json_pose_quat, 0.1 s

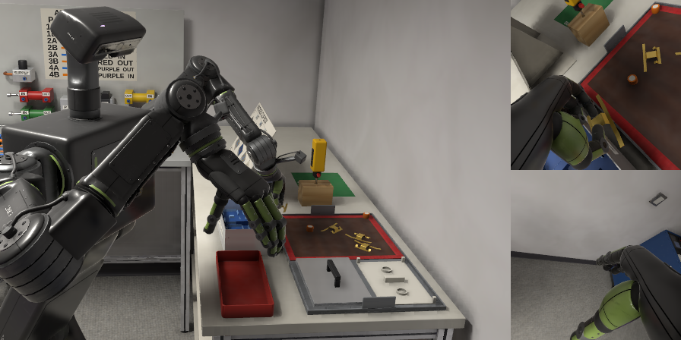R 461 -170 363, 0 0 -100, 100 0 0, 96, tips 15 -12 123, 21 106 124, 4 106 125, -13 107 122, -28 104 102. L 256 539 104, 15 -4 -99, 19 -98 7, 4, tips 18 -32 107, 18 -59 108, 6 -43 68, -10 -41 61, -21 -40 55. Base. Camera 794 -917 754, -37 87 -33, 91 41 5
{"right": {"position": [0.461, -0.170, 0.363], "rotation": [0.001, -0.707, -0.707, 0.001], "gripper": 0.096, "thumb": [0.015, -0.012, 0.123], "index": [0.021, 0.106, 0.124], "middle": [0.004, 0.106, 0.125], "ring": [-0.013, 0.107, 0.122], "little": [-0.028, 0.104, 0.102]}, "left": {"position": [0.256, 0.539, 0.104], "rotation": [0.030, 0.992, 0.097, 0.075], "gripper": 0.004, "thumb": [0.018, -0.032, 0.107], "index": [0.018, -0.059, 0.108], "middle": [0.006, -0.043, 0.068], "ring": [-0.010, -0.041, 0.061], "little": [-0.021, -0.040, 0.055]}, "base": [0.000, 0.000, 0.000]}

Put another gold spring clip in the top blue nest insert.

{"right": {"rotation": [0.000, -0.707, -0.707, 0.001]}, "left": {"position": [0.218, 0.494, 0.103], "rotation": [0.010, 0.965, 0.241, 0.100], "gripper": 0.002, "thumb": [0.018, -0.033, 0.105], "index": [0.019, -0.057, 0.107], "middle": [0.006, -0.043, 0.069]}}
